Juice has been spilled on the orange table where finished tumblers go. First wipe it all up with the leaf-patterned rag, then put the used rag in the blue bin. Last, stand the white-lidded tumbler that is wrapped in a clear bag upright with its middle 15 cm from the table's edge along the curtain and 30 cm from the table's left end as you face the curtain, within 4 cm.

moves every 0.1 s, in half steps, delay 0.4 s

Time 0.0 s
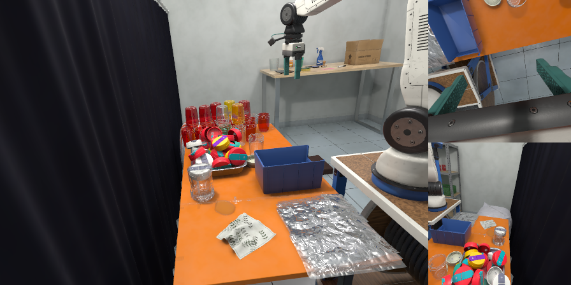C523 R577541508500600500493500600110

hold
R493506487500498500500
R483516468500494500500
R472528448500488500500
R462538431500486500500
R456544422500484500500
R455546418500482500500
R455544418500482502500
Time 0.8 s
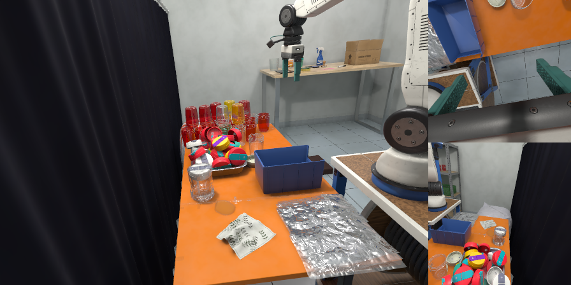C523 R574543503500600500490500599110

R455544418498482502500
R457544418498484500500
R455544418500484500500
R455544418500482502500
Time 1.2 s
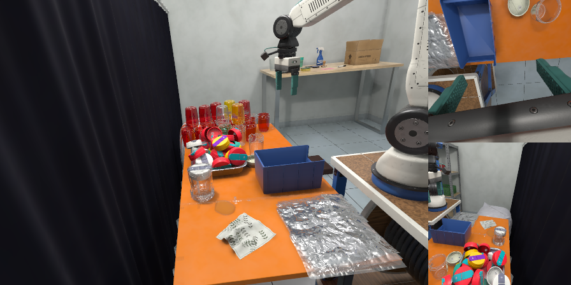C523 R564553486501600501477499597110

R455546416498482502500
R455546416498482502500
R453546418500482500500
R453546418500484500500
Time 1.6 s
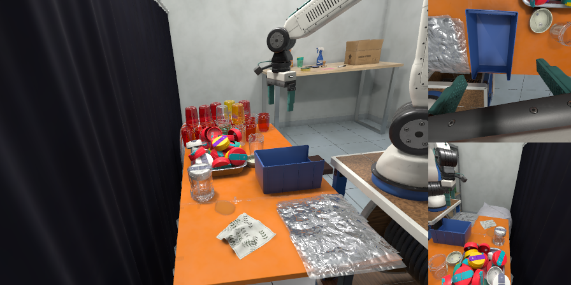C523 R554563468501600501465499594110

R455546418498484502500
R455544418498482502500
R453544418498482500500
R453546418498482500500
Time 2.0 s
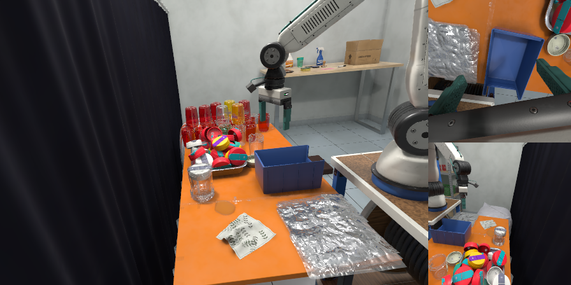C523 R544574449501600501452499588110

R455546418498482502500
R454544420500484502500
R456542424500484502500
R463534437498486500500
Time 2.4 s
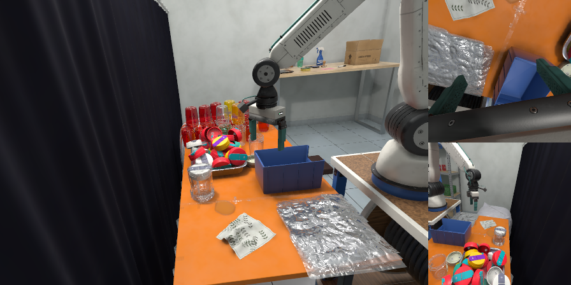C523 R534584431501600500441500581110

R473524458498492500500
R486514477498496502500
R495504490
R498500498
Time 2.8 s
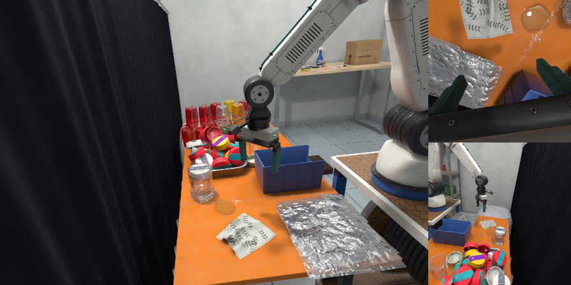C523 R524593413500600501431500572110

R500500500500500500500
hold
R500500500500500500488
R494510500
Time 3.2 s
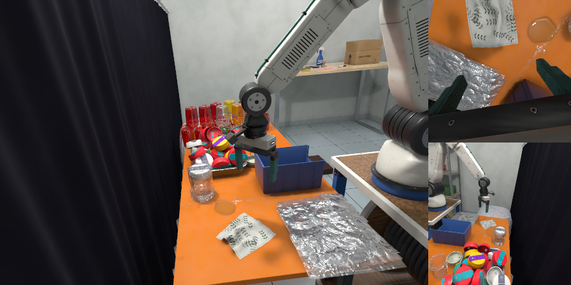C523 R522596409500600500429500570110

R484528495500500500466
R475550488500498500500
R467568483500498500461
R463578481
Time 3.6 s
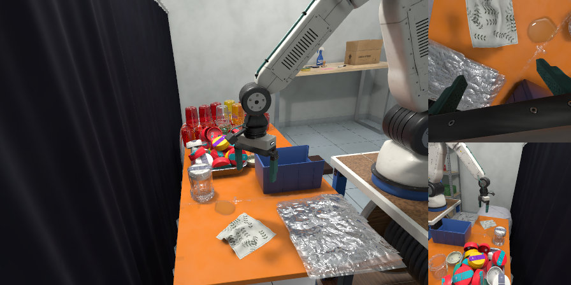C523 R521596409500600500429500570110

R461580481500498500483
R463578483
R469576485
R479572490
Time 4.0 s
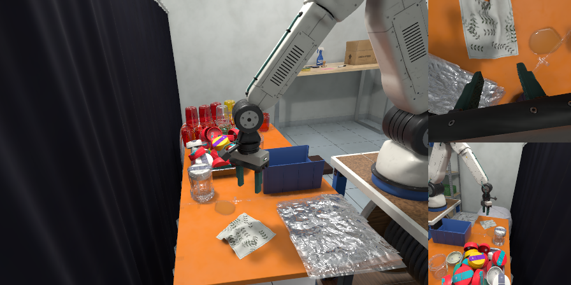C523 R515609406500600500428500570054

R490568495
R496556498
R500542498
R502532500
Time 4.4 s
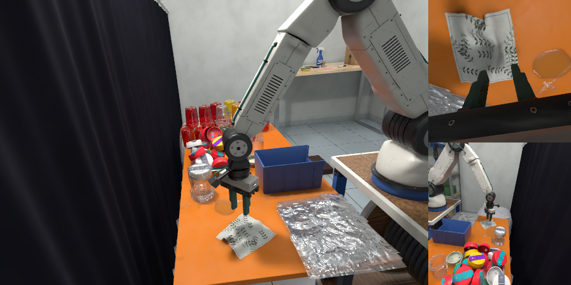C523 R508626402501600500428500569037

R502526500
R500516500
hold
hold
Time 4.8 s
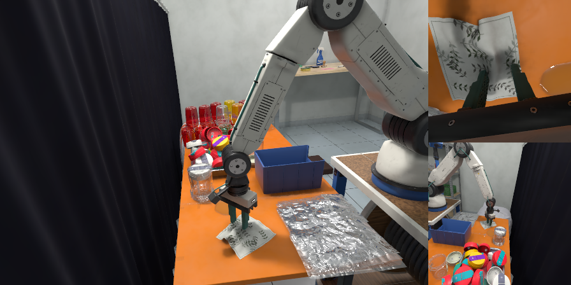C523 R507638402500600500428500569037

hold
R500502500500500500490
R500502500500500500490
R500502500500500500490
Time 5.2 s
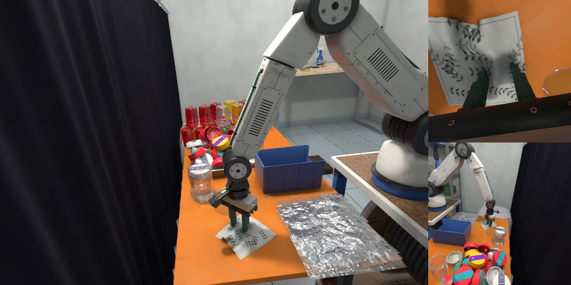C523 R507641402500600500428500569037

hold
hold
R500502500500500500490
R500502500500500500490
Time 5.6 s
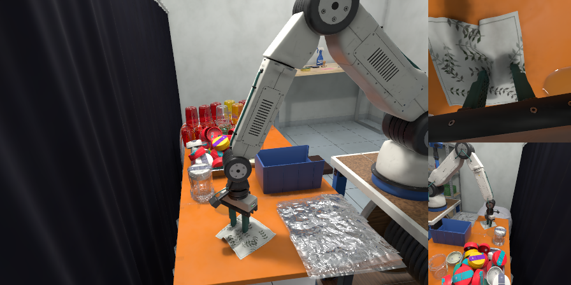C523 R507641402500600500428500569036

R502502500500500500492
R502502500500500500492
R500502500500500500495
hold
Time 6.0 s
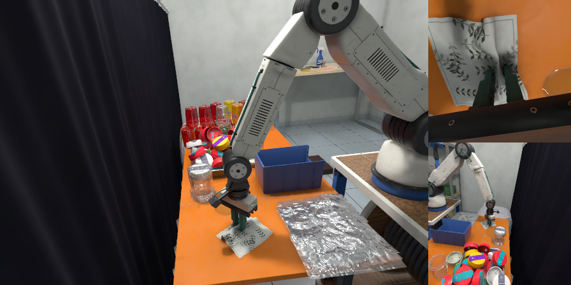C523 R507641402500600500428500569016

hold
hold
hold
hold
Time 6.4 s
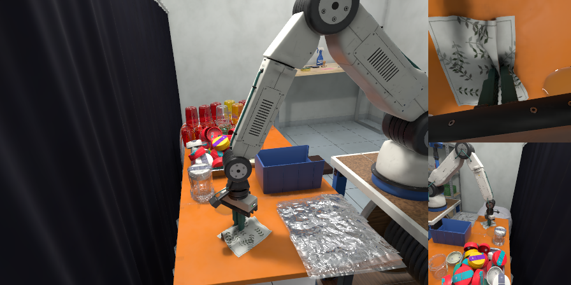C523 R507641402500600500428500569007

hold
hold
hold
R498500504
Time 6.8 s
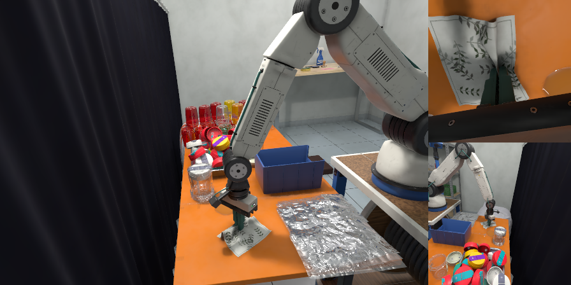C523 R507641402500600500428500569002

R493500507
R491500509
R489498509
R485498513500504502500
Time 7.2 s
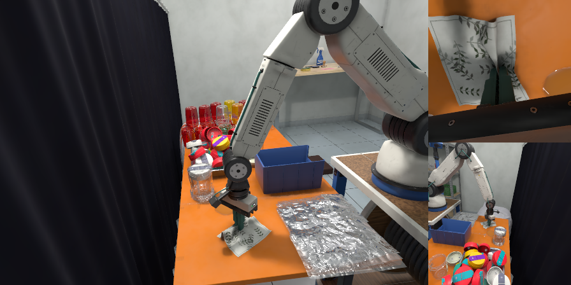C523 R507641402500600500428500569002

R480498518500506502500
R478498522502506504500
R476498522504508504500
R474498522503510506500
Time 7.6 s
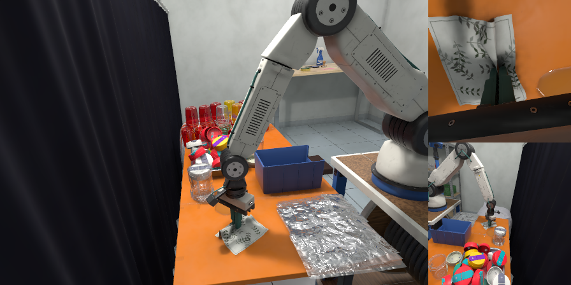C523 R505640404500600500428500569002

R474500524501510506500
R474500526501512506500
R474498524503512506500
R476498522503512508500
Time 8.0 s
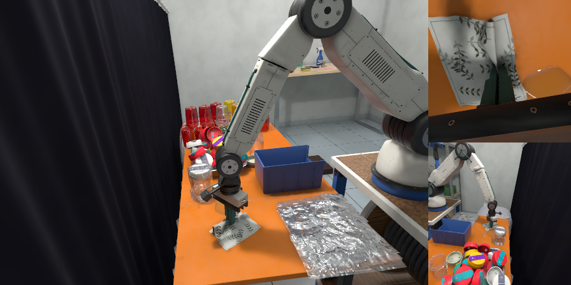C523 R499640409497600502432497573002

R480500520503512508500
R482498519503512508500
R483498517503512510500
R485498517505512510500
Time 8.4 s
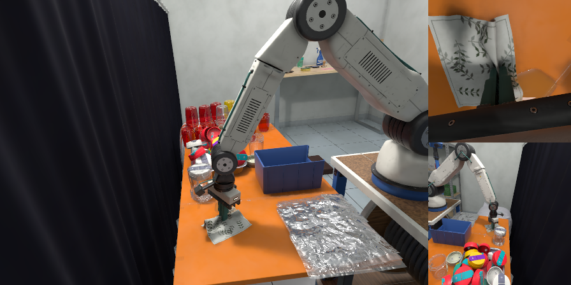C523 R494640414492600504439492579002

R485498515505512510500
R487498513505512512500
R487498513505512512500
R491498513505514510500
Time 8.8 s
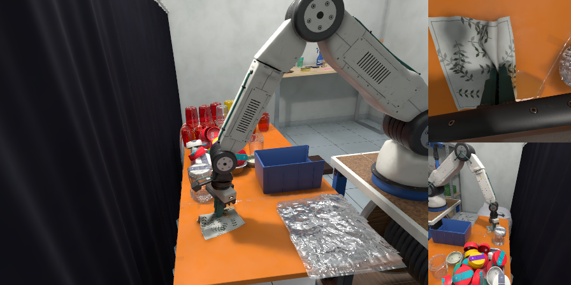C523 R490640418486599507448486584002

R493498513505514506500
R497498512505514506500
R501498512506516504500
R509498513506518502500
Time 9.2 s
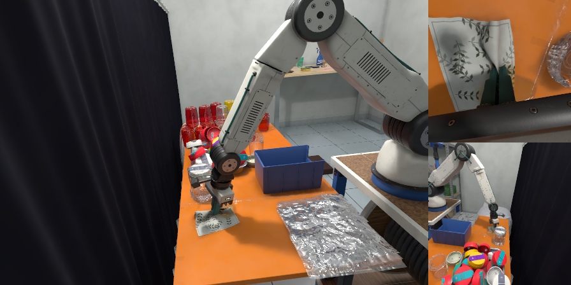C523 R487639422478597513457479588002

R519500512506520502500
R527500512504522500500
R533500513504524500500
R539500513504524500500
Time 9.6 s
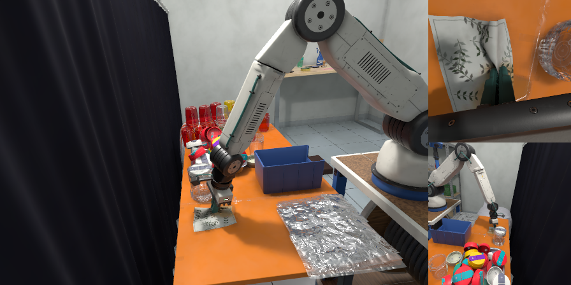C523 R486639424476595518467474591002

R543498512504524498500
R543498510502524498500
R543500510502522498500
R539500511502520498500
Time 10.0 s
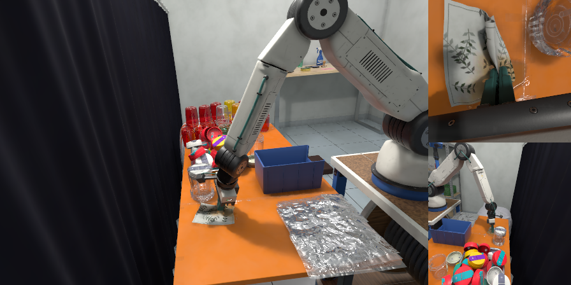C523 R493639427479594526485470594002

R537500511502518498500
R529500508504514500500
R521500508504512500500
R511500507
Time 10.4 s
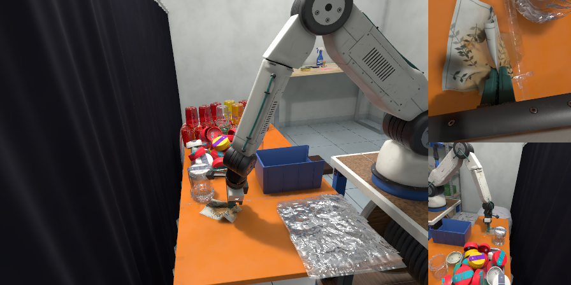C523 R503639429485594531502469595002

R503500506502504500500
R492498505504502500500
R482498503504502500500
R472500502504502502500
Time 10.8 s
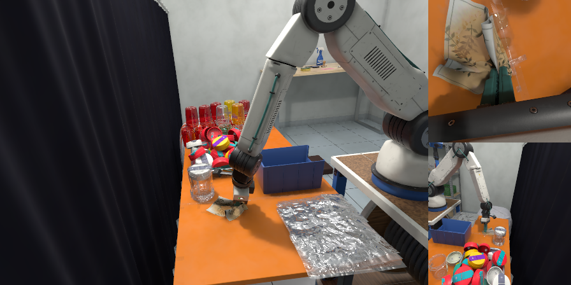C523 R508639431489593535511467594002

R466500501506500504500
R462500501506500504500
R462498501504500504500
R462498501504500504500
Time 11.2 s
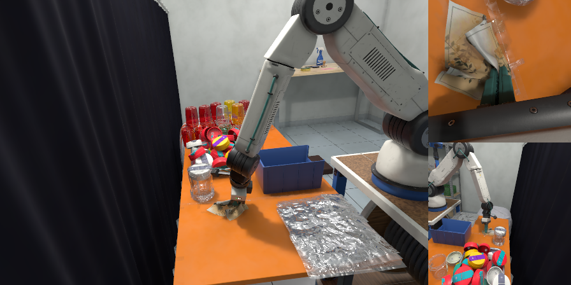C523 R506639432489592537513464593002

R466500501504500504500
R472500502
R476498504502502502500
R488500505
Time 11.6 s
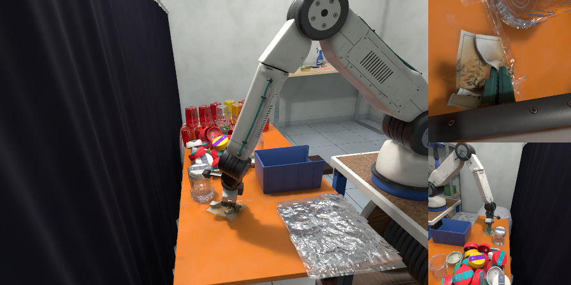C523 R497639433486591540514462591002

R498500506
R509498507500504500500
R519500508500508498500
R525500508500510498500
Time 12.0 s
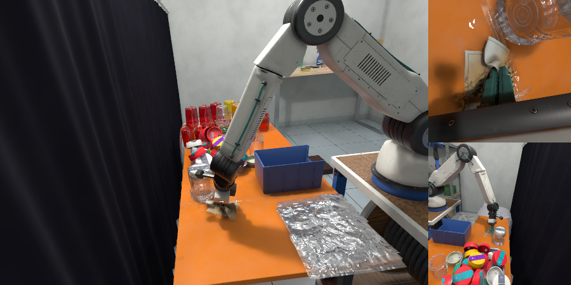C523 R491639433485590542516460590002

R531500509500510496500
R537500509498512496500
R539500509498512496500
R537500511500512496500
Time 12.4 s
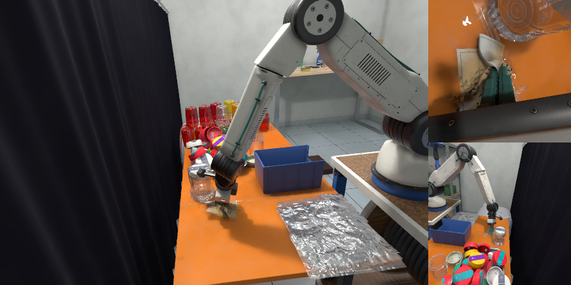C523 R494639435488590543519460590002

R535500511500512496500
R529500510498510496500
R523500510500508498500
R511500509500506498500
